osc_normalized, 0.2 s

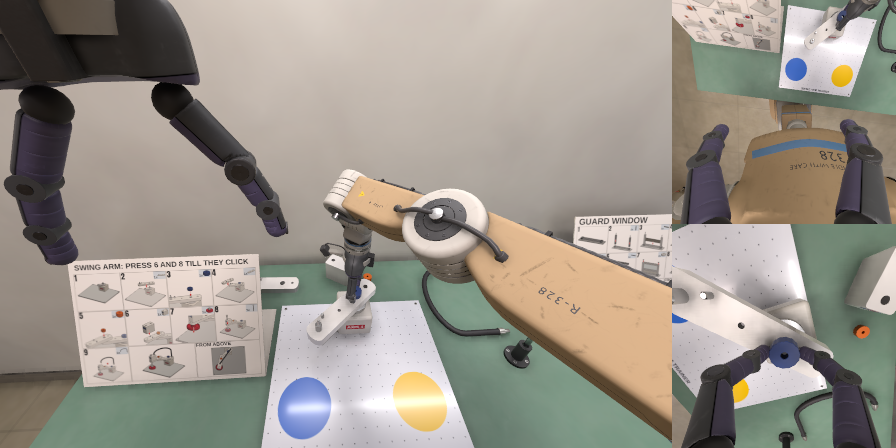R 514 -162 140, -1 0 -100, 87 -49 0, 31, tips 0 -24 146, 0 24 147. L 277 66 546, 0 0 -100, 0 -100 0, 126, tips 0 75 146, 0 -74 147. Base. Camera 104 -19 660, 79 -18 -58, -22 -98 0

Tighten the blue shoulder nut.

[-0.002, -0.007, 0.011, 0.011, -0.003, 0.637, 0.39, 0.000, -0.030, 0.002, 0.000, 0.027, -0.002, -0.003, -0.001, 0.000, 0.000, 0.000, 0.000, -1.00, 0.000, 0.000, 0.000, 0.000, 0.000, 0.000, 0.000, 0.000, 0.000]
